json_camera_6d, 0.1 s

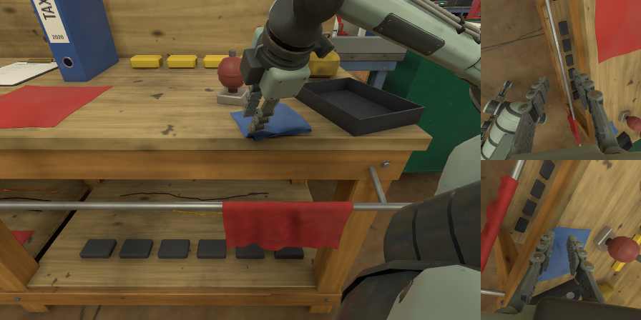R 23 -80 449, -19 37 91, -28 -91 31, 24. L -484 -97 241, 0 57 82, 1 -82 57, 44. Camera 1107, 0 -82 -57
{"right": {"position": [0.023, -0.080, 0.449], "rotation": [-0.940, 0.197, -0.279, -0.282, -0.909, 0.309], "gripper": 0.024}, "left": {"position": [-0.484, -0.097, 0.241], "rotation": [-1.000, -0.008, 0.005, 0.010, -0.822, 0.570], "gripper": 0.044}}

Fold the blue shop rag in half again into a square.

{"right": {"position": [0.021, -0.092, 0.445], "rotation": [-0.940, 0.197, -0.279, -0.296, -0.878, 0.375], "gripper": 0.024}, "left": {"position": [-0.484, -0.097, 0.242], "rotation": [-1.000, -0.008, 0.005, 0.010, -0.822, 0.570], "gripper": 0.044}}
